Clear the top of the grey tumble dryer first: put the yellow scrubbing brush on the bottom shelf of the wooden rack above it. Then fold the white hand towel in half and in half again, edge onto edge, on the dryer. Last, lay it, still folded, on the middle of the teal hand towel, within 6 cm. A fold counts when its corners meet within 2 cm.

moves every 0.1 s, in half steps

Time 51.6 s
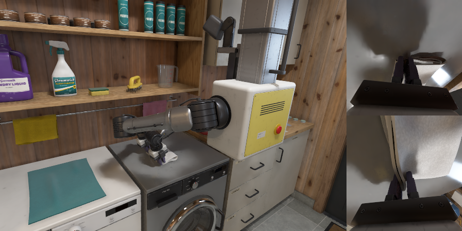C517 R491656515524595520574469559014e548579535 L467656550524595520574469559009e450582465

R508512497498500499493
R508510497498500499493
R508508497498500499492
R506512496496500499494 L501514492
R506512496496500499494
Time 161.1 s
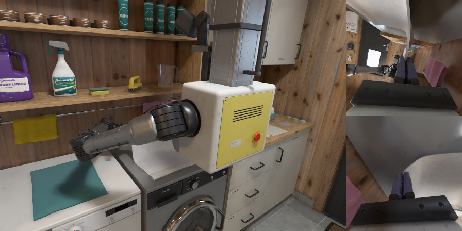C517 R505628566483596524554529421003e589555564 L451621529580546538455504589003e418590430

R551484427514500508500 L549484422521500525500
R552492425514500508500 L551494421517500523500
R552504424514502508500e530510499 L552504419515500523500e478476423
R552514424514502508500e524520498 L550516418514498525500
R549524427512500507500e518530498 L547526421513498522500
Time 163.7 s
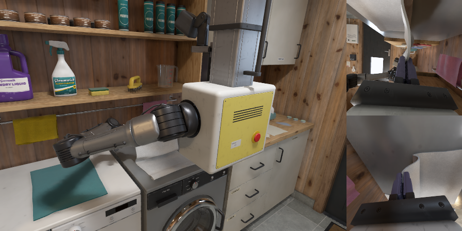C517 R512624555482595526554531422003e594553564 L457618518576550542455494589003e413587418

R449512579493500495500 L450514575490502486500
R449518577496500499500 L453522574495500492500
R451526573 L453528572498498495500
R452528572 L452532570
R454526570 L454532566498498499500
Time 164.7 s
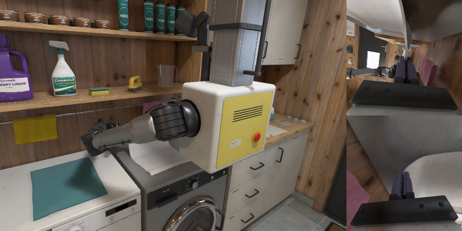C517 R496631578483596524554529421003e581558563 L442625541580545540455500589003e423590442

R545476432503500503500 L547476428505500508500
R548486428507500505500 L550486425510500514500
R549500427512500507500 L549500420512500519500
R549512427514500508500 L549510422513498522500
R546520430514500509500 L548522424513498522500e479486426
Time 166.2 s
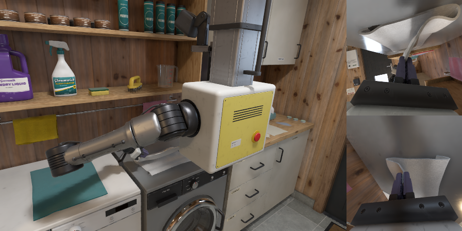C517 R523640539469584544548554430003e598569562 L469636502559562553459466585003e413588404

hold
L499498497
R499498502 L499496497
R499482502497500497500 L498480499497500497500
R499460504492500493500 L496458500495502492500
R497434507485500490500 L495430502490504488500
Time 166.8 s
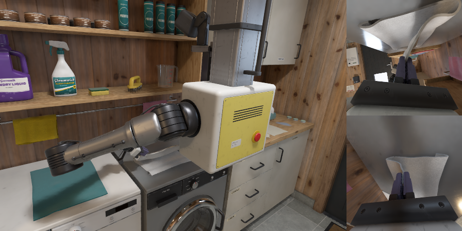C517 R523636539471586541549550429003e599566563 L469632502561561551458470586003e412587404

R497414507480500486500e506428507 L495408502487504482500
R499404504478500485500e507418505 L497398501484506479500e493482502
R500402500476500484500 L498398499484506479500e488464508
R507404494477500483500 L505400491484506479500e486454510
R509404486478502485500 L509398482482506478500
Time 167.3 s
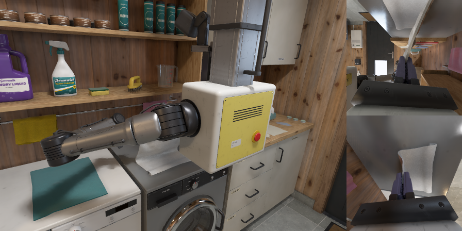C517 R523611539484596523555529421003e601546564 L469605502574554540459489590003e409578406

R516404476480500486500 L515400471481506478500
R521406467482500487500 L521402467482506478500
R522410464482500487500 L524406464483506477500
R526412461480500486500e511448489 L526408461483508477500
R530414456476500484500 L530412456483508477500
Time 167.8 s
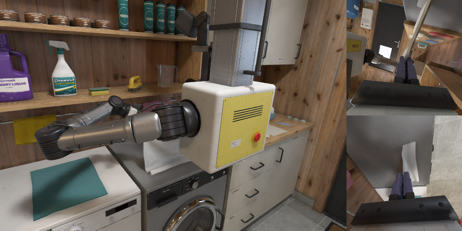C517 R528589532494599508556510418003e605533561 L474581494585544529463510592003e407571404

R532414450474500484500 L534416451481510476500
R536418443471500481500 L536420443481512476500e496478488
R539424438469500480500 L540424440483512477500e497478486
R543432433467500479500 L544432435483512477500
R547440428466500477500 L546442430484514475500
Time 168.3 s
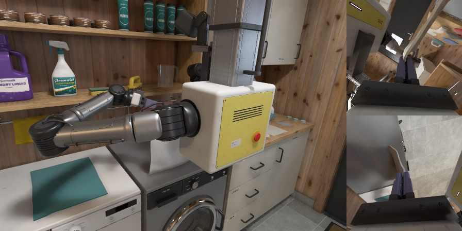C517 R539565515513597481555477420003e607523559 L486557478596525514478533592003e406565400

R548454424467500479500e505484493 L547458426484516475500
R548468424469498480500e506488496 L549470427484516479500
R545478432473498481500 L544480433487514482500
R536486443476500484500 L536490445490512486500e503520486
R526492461483500489500 L525494462493508491500e503526493
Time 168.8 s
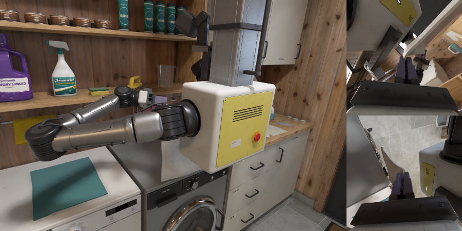C517 R552557497529586458549449429003e609521558 L498550459600508499497547588003e407567395

R516494474488500493500 L516496476496506494500e504524500
R508496486 L507498488e503514499
hold
hold
hold
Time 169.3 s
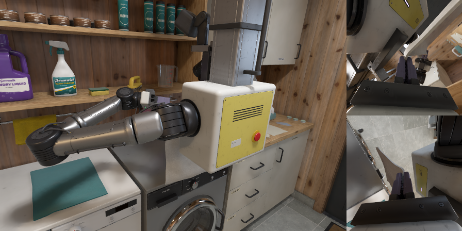C517 R554556493532583454547444432003e609521558 L500549456600505497500548588003e408571395

hold
hold
hold
R500520500499500497500 L500520500499500497500
R499544502495500496500 L499544502499502497500
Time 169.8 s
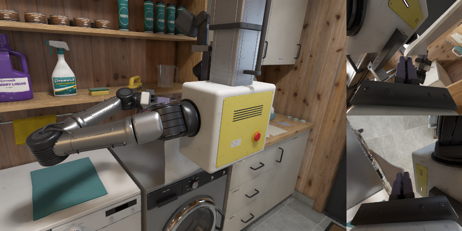C517 R554557493532583454547444432003e608522558 L500549456600505497500548588003e408571394

R499568504493500495500 L499568502497504497500
R495586507493500495500 L495586507497504497500
R489590517496500499500e491548512 L488592519498500499500
R480586531501500503500e492544510 L480586531500494504500
R470580546509500505500e490540509 L470578544503490510500
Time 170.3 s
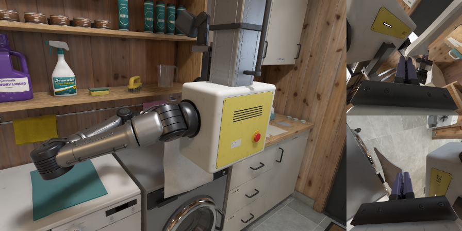C517 R551580497534580451546440434003e606536562 L498573460600503497501549587003e411581391

R464574555511500506500e487532506 L464574555503488514500
R460568560512500507500 L460570560503486514500
R459564564514500509500 L460564562503486514500
R456560565515500510500 L456560565503486514500
R455556568517500511500 L455556568504488512500
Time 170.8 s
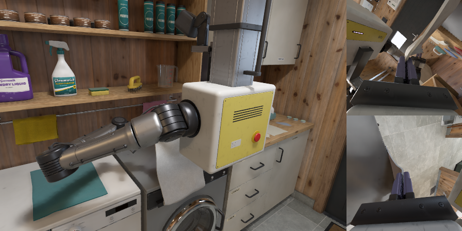C517 R540599513528587459549451428003e602544563 L486592476598515509485546588003e412586396

R453552572518500513500 L454552570507490511500
R453548574520500514500e482510502 L453550572507490511500e505510538
R450546575520500514500e476504502 L453548574507488511500
R448544575520500514500e474512501 L451546573507488511500
R450544575522500515500e480516501 L451544573508490512500
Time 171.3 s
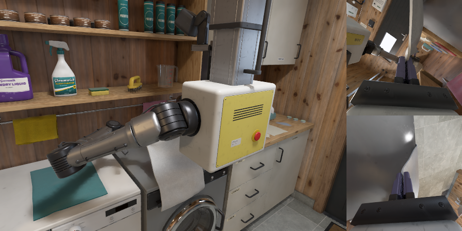C517 R527613533517595475554469422003e596549564 L473605496595524519473539588003e414590407

R450542575524500516500e477514500 L451544573510492514500e506510528
R449538579526500516500e476512502 L450540575513492516500
R446538580525502518500e477512500 L449540579515494516500e510504531
R447536578527502519500 L449538577515494516500e517508558
R449532579529500519500 L449536577515494516500e521508563
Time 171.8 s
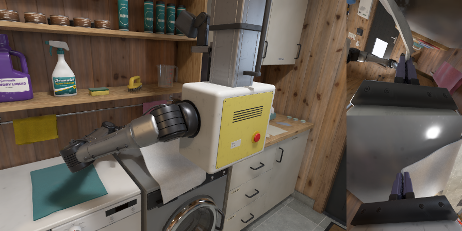C517 R513625553503600496556495418003e589553564 L459617516590533528463524590003e417593422

R449530579527500519500 L449536579515494516500e523504564
R446530580526500516500 L449536579513494516500e526502567
R446528580526500516500 L449536577513494516500e529498571
R452522570524500516500 L455532568513494516500
R485502522518500513500 L485510522511496515500
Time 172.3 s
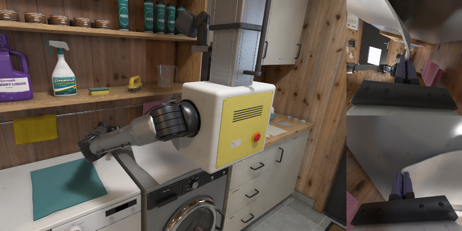C517 R499633574488598518556522420003e580558562 L445627537583541537456507590003e424594441

R520480469512500509500 L520484469510498514500
R542472435506500507500 L541474432507498511500
R547472426505500504500 L549474422505500508500
R549478427509502505500 L551480421508500512500
R550490425512502507500 L551488421513500518500e470482414
